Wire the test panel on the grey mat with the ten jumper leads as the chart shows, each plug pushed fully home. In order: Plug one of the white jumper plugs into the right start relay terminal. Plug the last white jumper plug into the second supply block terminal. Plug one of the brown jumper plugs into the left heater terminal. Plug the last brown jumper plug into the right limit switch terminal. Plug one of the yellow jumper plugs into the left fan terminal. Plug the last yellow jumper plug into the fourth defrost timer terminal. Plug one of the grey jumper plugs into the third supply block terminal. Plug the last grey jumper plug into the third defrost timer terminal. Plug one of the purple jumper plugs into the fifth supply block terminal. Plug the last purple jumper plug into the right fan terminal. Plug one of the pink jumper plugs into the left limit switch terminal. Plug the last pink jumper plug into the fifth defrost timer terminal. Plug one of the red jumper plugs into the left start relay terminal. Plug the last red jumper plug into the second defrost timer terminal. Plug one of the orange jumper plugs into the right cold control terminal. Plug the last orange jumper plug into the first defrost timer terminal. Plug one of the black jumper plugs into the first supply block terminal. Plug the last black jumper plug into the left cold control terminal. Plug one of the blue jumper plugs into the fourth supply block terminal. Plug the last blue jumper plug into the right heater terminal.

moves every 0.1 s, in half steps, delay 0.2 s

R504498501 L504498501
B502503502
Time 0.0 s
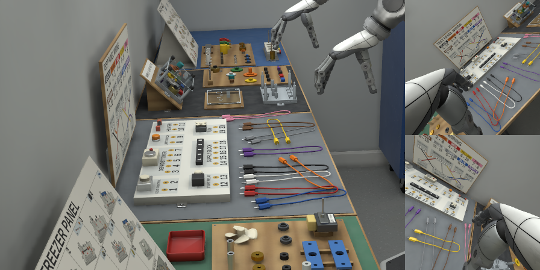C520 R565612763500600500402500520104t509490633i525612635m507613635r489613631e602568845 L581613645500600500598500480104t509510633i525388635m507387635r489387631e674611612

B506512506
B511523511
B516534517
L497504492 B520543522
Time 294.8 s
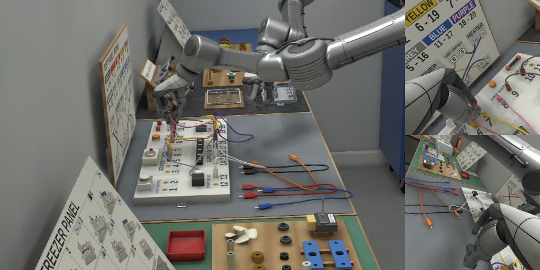C520 R536649721507600495438500422012t516531622i518571624m507547580r489544571e576579827 L468652712502600501597498475000t517461634i517440636m507451568r489453560e559597644

R506516490500496504500 L501516498t505464482
L503504499t505464482
R503498499500500500500 Lt505464482
Lt505464482
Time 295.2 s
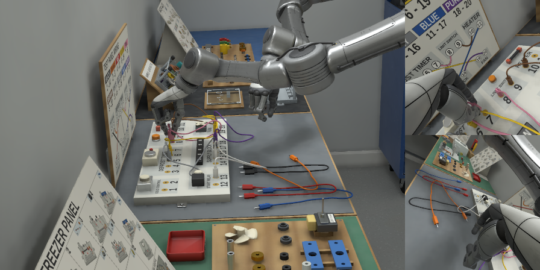C520 R538654716500600500447500415012t516531622i518571624m507547580r489544571e573583821 L467659710500600500596500473000t517461634i517440636m507451568r489453560e560600645

Lt505464482
Lt505464482
L501500503t505464482
L495504507502500501500t505464482
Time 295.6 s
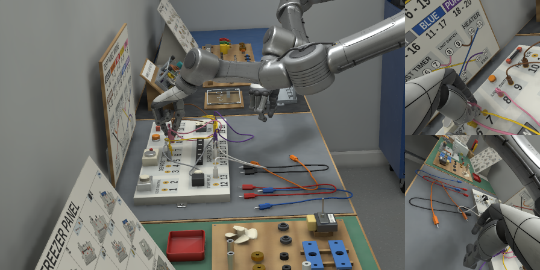C520 R538654716500600500447500415012t516531622i518571624m507547580r489544571e573583821 L467659710500600500596500474000t517461634i517440636m507451568r489453560e560600645

L495510507t505464482
L499514502501500503500t505464482
L503514497t505464482
L506510496t505464482
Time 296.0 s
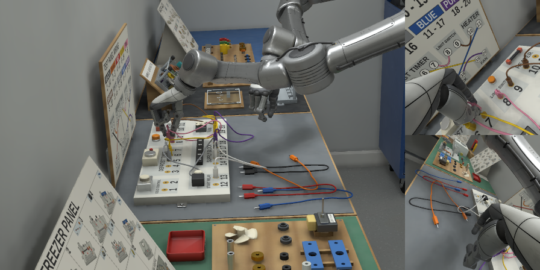C520 R538654716500600500447500415012t516531622i518571624m507547580r489544571e573583821 L466660711500600501596500474000t517461634i517440636m507451568r489453560e560600648

L507506494t505464482i508538479
L507502494t504464482
L507498494t504464482
L507498494t504464482i508539478
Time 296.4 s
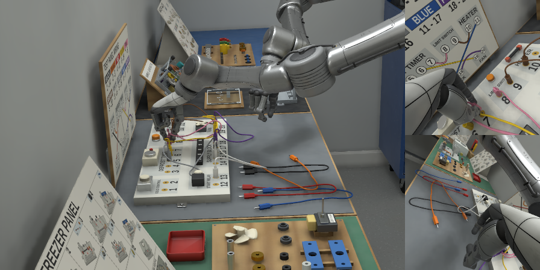C520 R538654716500600500447500415012t516531622i518571624m507547580r489544571e573583821 L466663711499600501596501474000t517461634i517439636m507451568r489453560e561602648

L507498494t504464482
L506498496t504464482
L503502497t504464482
L503506499t505464482
